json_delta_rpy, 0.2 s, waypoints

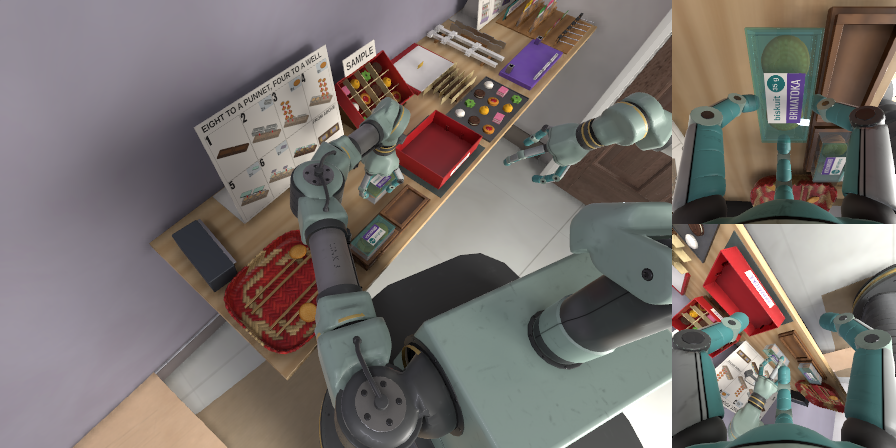R 389 -401 204, 45 15 -88, -72 65 -25, 89, tips 0 -53 147, 45 26 147, -46 26 146. L 550 -91 61, 0 0 -100, -57 -82 0, 61, tips 0 39 146, 33 -19 146, -32 -19 146. Base. Camera 31 299 873, 47 -25 -85, -41 -91 5

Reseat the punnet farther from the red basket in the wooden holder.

{"right": {"position": {"x": -0.1, "y": 0.1, "z": -0.1}, "thumb": {"thumb_x": 0.0, "thumb_y": -0.2, "thumb_z": 0.0}, "index": {"index_x": 0.3, "index_y": 0.3, "index_z": 0.0}, "middle": {"middle_x": -0.7, "middle_y": 0.3, "middle_z": 0.7}}, "left": {"position": {"x": 23.8, "y": 32.1, "z": -4.6}, "rotation": {"roll": 0.0, "pitch": -0.2, "yaw": 0.0}, "grip": 0.33, "thumb": {"thumb_x": 0.0, "thumb_y": -7.6, "thumb_z": -1.6}, "index": {"index_x": -9.2, "index_y": 6.6, "index_z": -2.9}, "middle": {"middle_x": 8.7, "middle_y": 4.3, "middle_z": -2.0}}, "base": {"forward": 0.0, "left": 0.1, "turn_left": 0.0}}
